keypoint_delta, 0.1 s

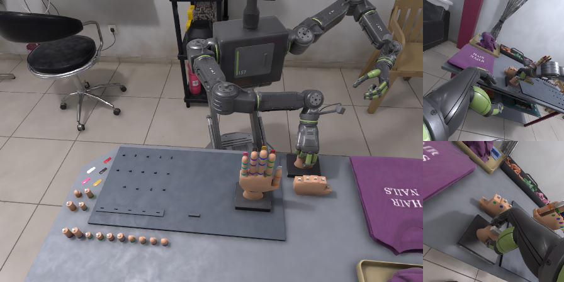R 320 808 612, -1 100 -1, -10 -1 -100, 25, tips 16 26 124, 23 66 125, 6 66 126, -10 43 56, -22 42 50. L 565 693 856, -85 45 -27, -30 1 96, 50, tips 15 -14 124, 24 -79 125, 6 -80 126, -10 -40 66, -22 -39 60. Base. Camera 871, -3 75 66, 100 4 0

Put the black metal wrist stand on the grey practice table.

R499496501499500486502501515t502532487i499483494m500484493r500500500l501500500 L500500501499500504501500495t500501500m500500500r500500499l501499500 B500500500
